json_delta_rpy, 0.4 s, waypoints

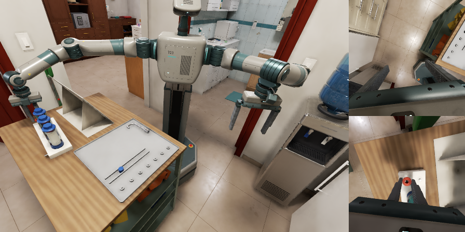R 462 -815 71, 0 1 -100, -62 78 1, 31. L 587 345 298, 0 0 -100, 0 -100 0, 128. Base. Camera 1141 53 727, -80 -4 -60, -11 99 8

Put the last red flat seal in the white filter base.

{"right": {"position": {"x": 5.7, "y": 6.7, "z": -8.7}, "rotation": {"roll": 0.0, "pitch": -0.1, "yaw": -0.9}, "grip": 0.18}, "left": {"position": {"x": -0.1, "y": 0.0, "z": 0.0}, "rotation": {"roll": -0.1, "pitch": -0.1, "yaw": 0.0}}, "base": {"forward": 0.0, "left": -0.2, "turn_left": 0.0}}
